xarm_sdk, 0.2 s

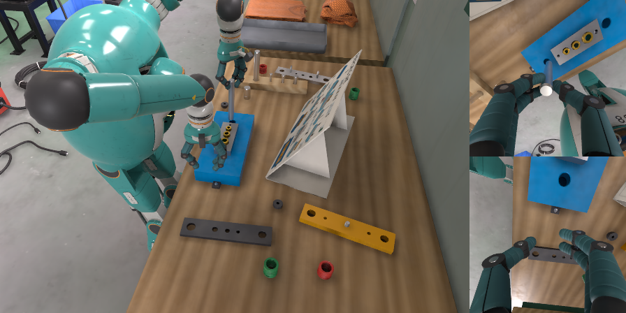R 331 -233 134, 0 0 -100, 96 27 0, 35, tips 0 -27 146, 12 25 147, -12 25 146. L 338 60 203, 0 0 -100, -57 -82 0, 9, tips 0 15 145, 12 -12 146, -12 -11 146. Base. Camera 544 -818 784, -16 69 -71, 98 21 -1
right.set_servo_cartesian([331.1, -233.0, 134.4, -180.0, 0.0, 105.5])
right.set_gripper_position(236)
right.move_thumb(0.0, -26.9, 145.9)
right.move_index(11.5, 25.5, 146.7)
right.move_middle(-11.5, 25.1, 146.4)
left.set_servo_cartesian([338.1, 59.6, 202.7, 179.8, 0.0, -34.9])
left.set_gripper_position(60)
left.move_thumb(0.0, 14.7, 144.6)
left.move_index(11.5, -11.6, 146.3)
left.move_middle(-11.5, -11.2, 146.3)
base.move(0.0, 0.0, 0.0)

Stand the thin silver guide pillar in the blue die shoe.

right.set_servo_cartesian([330.8, -233.1, 134.4, -180.0, 0.0, 105.5])
right.set_gripper_position(238)
right.move_index(11.5, 25.6, 146.6)
right.move_middle(-11.5, 25.3, 146.4)
left.set_servo_cartesian([338.7, 59.5, 204.1, 179.8, -0.1, -35.0])
left.set_gripper_position(0)
left.move_thumb(0.0, 0.1, 138.0)
left.move_index(11.5, -0.2, 141.3)
left.move_middle(-11.5, -0.1, 141.5)
